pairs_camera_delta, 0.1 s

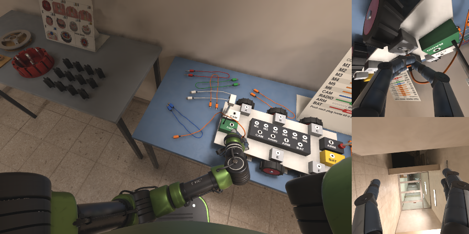R 907 159 340, 100 -8 0, -4 -50 -86, 126, tips 0 -75 146, 12 74 147, -12 74 147. L 289 96 757, 53 -7 85, -42 -89 19, 0, tips 0 10 144, 12 2 143, -12 -14 147. Base. Head -1 60. Camera 1647, 0 -50 -87

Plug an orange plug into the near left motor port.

R: position x=+0 y=+0 z=+0 thumb thumb_x=+0 thumb_y=+0 thumb_z=+0 index index_x=+0 index_y=+0 index_z=+0 middle middle_x=+0 middle_y=+0 middle_z=+0 | L: position x=+0 y=+3 z=+7 rotation rx=+0.1 ry=+0.1 rz=-0.1 thumb thumb_x=+0 thumb_y=-7 thumb_z=-3 index index_x=+0 index_y=+0 index_z=+0 middle middle_x=+0 middle_y=+15 middle_z=-6 | base forward=+0 left=+0 turn_left=+0.0
